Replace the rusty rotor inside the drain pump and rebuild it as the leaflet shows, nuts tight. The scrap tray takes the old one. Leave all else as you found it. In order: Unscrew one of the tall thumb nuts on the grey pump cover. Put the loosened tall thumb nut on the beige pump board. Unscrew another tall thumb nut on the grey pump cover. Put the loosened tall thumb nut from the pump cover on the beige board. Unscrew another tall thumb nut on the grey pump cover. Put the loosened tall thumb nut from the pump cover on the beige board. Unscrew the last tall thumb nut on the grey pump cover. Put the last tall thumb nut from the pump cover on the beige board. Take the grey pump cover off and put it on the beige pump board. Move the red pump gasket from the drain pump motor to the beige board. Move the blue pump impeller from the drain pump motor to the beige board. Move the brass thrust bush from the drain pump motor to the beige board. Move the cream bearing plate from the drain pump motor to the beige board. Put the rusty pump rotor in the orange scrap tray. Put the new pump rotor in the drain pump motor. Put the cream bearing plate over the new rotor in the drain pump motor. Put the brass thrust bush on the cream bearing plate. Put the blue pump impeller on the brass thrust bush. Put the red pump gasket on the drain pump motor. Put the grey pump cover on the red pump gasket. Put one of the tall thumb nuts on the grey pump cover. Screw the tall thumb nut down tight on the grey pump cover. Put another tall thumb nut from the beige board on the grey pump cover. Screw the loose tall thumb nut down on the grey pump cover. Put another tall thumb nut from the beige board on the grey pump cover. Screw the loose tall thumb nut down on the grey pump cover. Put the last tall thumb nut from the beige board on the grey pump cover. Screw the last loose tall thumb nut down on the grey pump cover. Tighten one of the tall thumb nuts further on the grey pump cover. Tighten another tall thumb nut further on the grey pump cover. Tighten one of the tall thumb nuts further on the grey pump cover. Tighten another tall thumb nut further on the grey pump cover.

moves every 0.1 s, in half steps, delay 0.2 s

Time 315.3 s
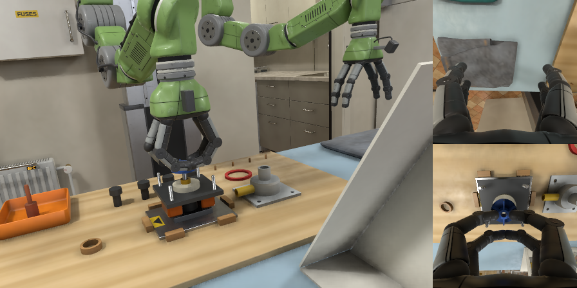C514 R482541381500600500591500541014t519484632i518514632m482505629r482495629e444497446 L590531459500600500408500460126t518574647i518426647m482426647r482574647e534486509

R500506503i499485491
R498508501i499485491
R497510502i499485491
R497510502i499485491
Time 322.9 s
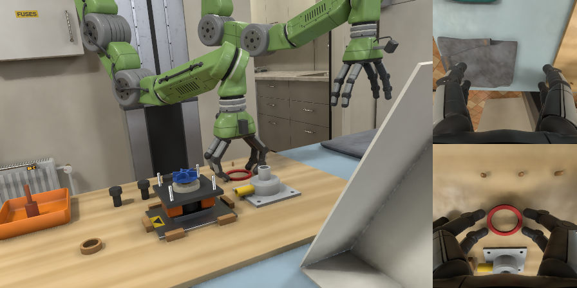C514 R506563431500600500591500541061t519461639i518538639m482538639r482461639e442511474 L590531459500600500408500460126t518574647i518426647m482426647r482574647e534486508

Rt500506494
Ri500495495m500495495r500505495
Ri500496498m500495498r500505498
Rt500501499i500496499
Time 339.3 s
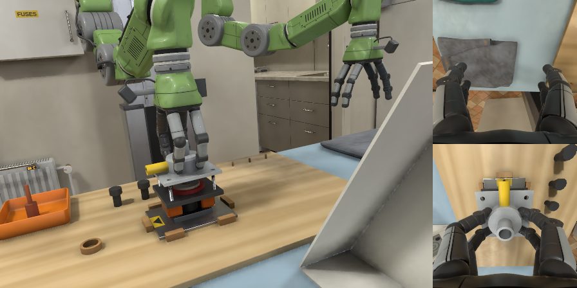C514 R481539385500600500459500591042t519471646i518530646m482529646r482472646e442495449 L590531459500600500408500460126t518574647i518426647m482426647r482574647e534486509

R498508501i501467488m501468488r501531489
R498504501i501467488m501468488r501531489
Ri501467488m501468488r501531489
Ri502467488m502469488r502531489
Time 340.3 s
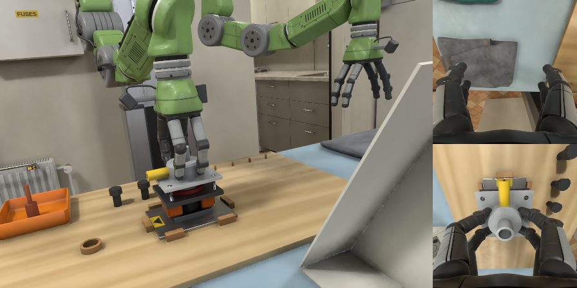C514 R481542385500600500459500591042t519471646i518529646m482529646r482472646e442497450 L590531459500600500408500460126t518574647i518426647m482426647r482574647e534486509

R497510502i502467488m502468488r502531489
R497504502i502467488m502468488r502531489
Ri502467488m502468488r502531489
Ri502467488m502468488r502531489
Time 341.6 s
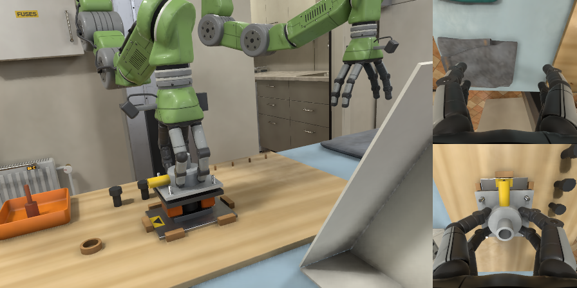C514 R480544385500600500459500591047t519469646i518532646m482531646r482470646e442497450 L590531459500600500408500460126t518574647i518426647m482426647r482574647e534486509

Rt500494500i500505500m500505500r500494500
Rt499489500i500510500m500511500r500488500
R498498501t499492500r500490500
Ri500505500m500506500r500494500
hold
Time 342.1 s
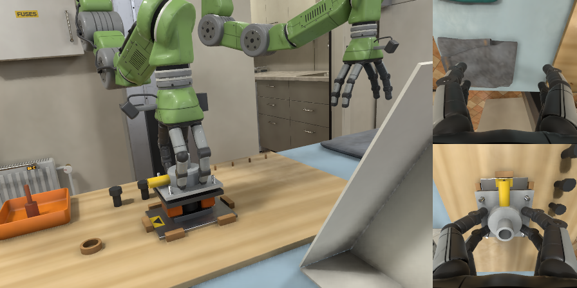C514 R481544385500600500459500591064t519460646i518540646m482539646r482460646e442497450 L590531459500600500408500460126t518574647i518426647m482426647r482574647e534486509

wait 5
R498494501
R498490501
R497484502
R497468502
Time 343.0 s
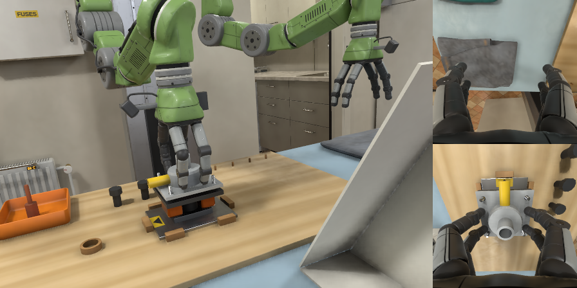C514 R481543385500600500459500591066t518459646i518541646m482541646r482459646e442497450 L590531459500600500408500460126t518574647i518426647m482426647r482574647e534486509

R498452501
R500450503
R500454503
R498472501
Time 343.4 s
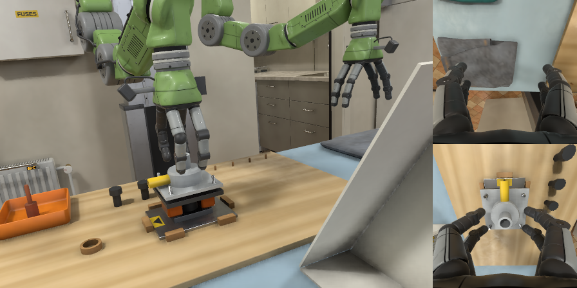C514 R481535385500600499459501591066t518459646i518541646m482541646r482459646e442494449 L590531459500600500408500460126t518574647i518426647m482426647r482574647e534486509

hold
R498498501
hold
R495498503t500503500i500497500m500497500r500503500
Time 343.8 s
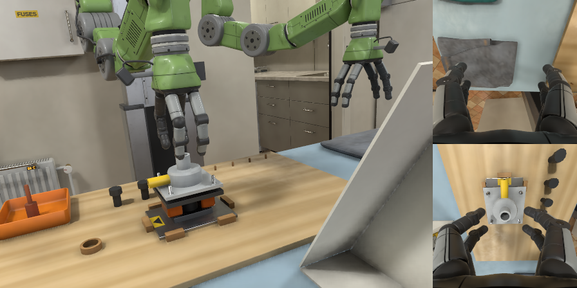C514 R481531385500600500459500591066t518459646i518541646m482541646r482459646e443492449 L590531459500600500408500460126t518574647i518426647m482426647r482574647e534486509

R490494517t500508500i500492500m500491500r500509500
R484488533t500512500i500488500m500488500r500512500
R475490552t500512500i500488500m500488500r500512500
R464500567t500511500i500488500m500488500r500512500
R462520574t500511500i500488500m500489500r500512500
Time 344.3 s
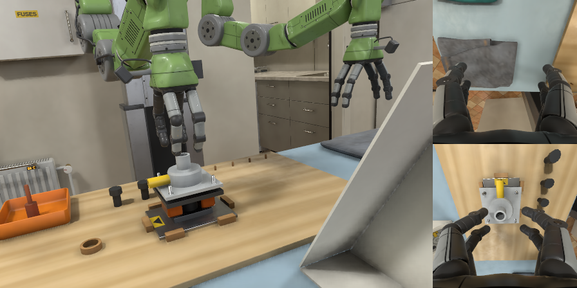C514 R479530390500600499459501591049t518468646i518533647m482532646r482467646e440494454 L591531459500600500408500460126t518574647i518426647m482426647r482574647e534486509

R464540574t500507500i500492500r500508500
R469552564t500509497i500486496m500487496r500513496
R476556549t500501500i500498500m500499500r500501500
R482552537t500501500i500497500m500498500r500502500
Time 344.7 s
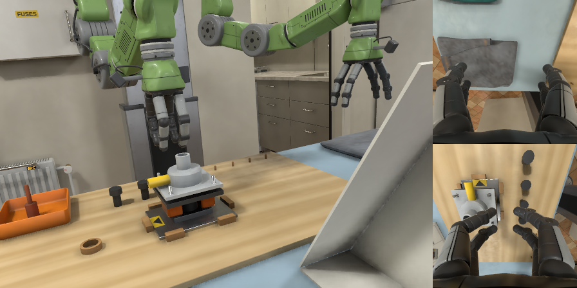C514 R470537407500600499459501591022t518481646i518519646m482519646r482481646e431501469 L590530460500600500408500460126t518574647i518426647m482426647r482574647e534486508

R486544529t500512496i500482493m500483493r500518493
R491534521t500499501i500500501m500501501r500500501
R493524515t500504499i500493498m500494498r500506498
R494512509t500494503i500510504m500509504r500490504
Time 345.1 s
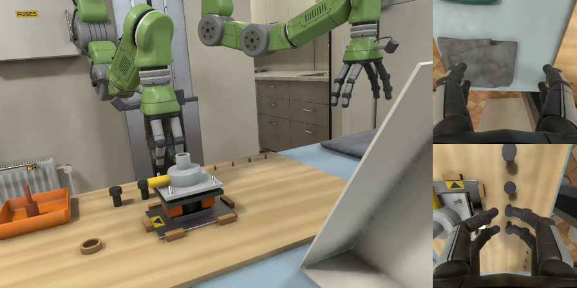C514 R468547413500600500459500591002t518489643i518507642m482508642r482493642e427507475 L590531459500600500408500460126t518574647i518426647m482426647r482574647e534486508

hold
Rm500505503
hold
R498502501
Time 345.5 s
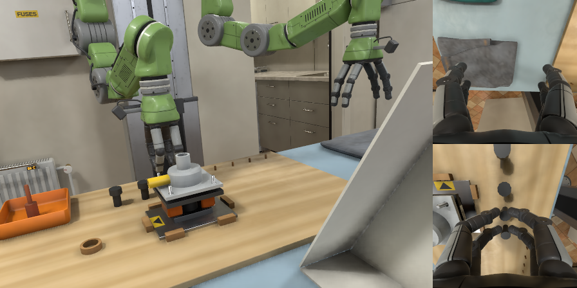C514 R467549414500600500459500591015t518484646i518515646m482516646r482484646e427508476 L590530459500600500408500460126t518574647i518426647m482426647r482574647e534486508

R500516503
R500528503
R498528501
R498520501
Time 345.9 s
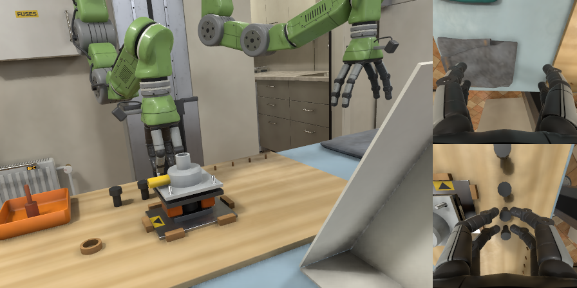C514 R467552415500600500459500591017t518483646i518517646m482517647r482483646e426509477 L590531459500600500408500460126t518574647i518426647m482426647r482574647e534486508

R498514501
R498508501
hold
R498500501
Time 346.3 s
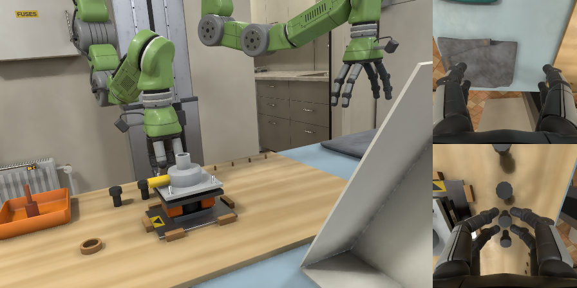C514 R467556414500600500459500591017t518483646i518517646m482517647r482483646e426510477 L590531459500600500408500460126t518574647i518426647m482426647r482574647e534486508

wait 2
Rt500502500i500498500m500496499r500502500
Rt500504500i500496500m500494499r500504500
Rt500504500m500494500
Rt500504500i500496500r500504500
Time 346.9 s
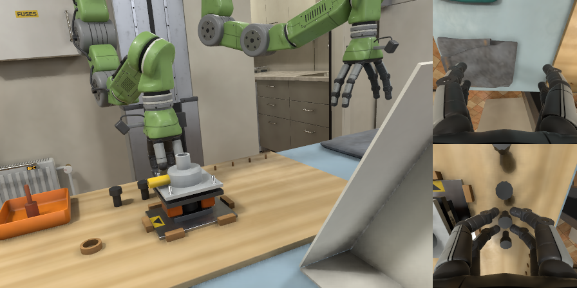C514 R467556414500600500459500591014t518485646i518515646m482514646r482484646e426510478 L590531459500600500408500460126t518574647i518426647m482426647r482574647e534486508

Rt500504500i500496500m500496500r500504500
Rt500504500i500496500m500495500r500504500
Rt500504500i500495500m500495500r500504500
Rt500504500i500495500m500495500r500504500
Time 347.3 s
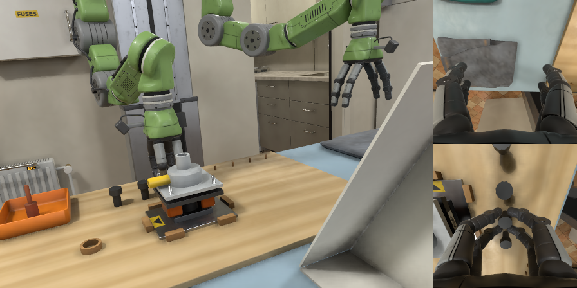C514 R467556414500600500459500591005t518490646i518511646m482509647r482489646e426510478 L590531459500600500408500460126t518574647i518426647m482426647r482574647e534486508

Rt500504500i500495500r500504500
Rt500504500i500496500r500504500
Rt500501499i500497499m500497499r500502499
Rt500505498i500492496m500491496r500507497
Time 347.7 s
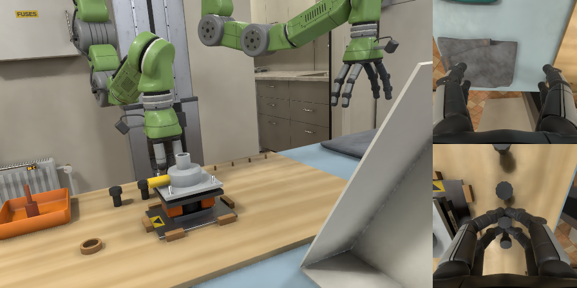C514 R467556414500600500459500591000t518493647i518507647m482506647r482492647e426510478 L590531459500600500408500460126t518574647i518426647m482426647r482574647e534486508

Rt500509496i500486494m500486494r500512495
Rt500511496i500485493m500485493r500514494
hold
hold
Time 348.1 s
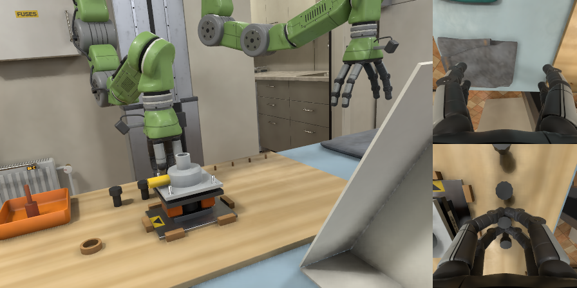C514 R467556414500600500459500591000t519494647i518505647m482505647r482493646e426510478 L590531459500600500408500460126t518574647i518426647m482426647r482574647e534486508

hold
R498496501
R498492501
R498490501
R498486501
R498482501
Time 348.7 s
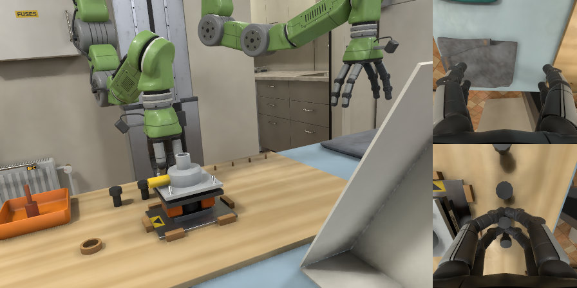C514 R467555414500600500459500591000t519494647i518505647m482505647r482493646e426510477 L590531459500600500408500460126t518574647i518426647m482426647r482574647e534486508

R498474501500498500500
R502464499500490500500
R507452490500478500500
R517438476500450500500
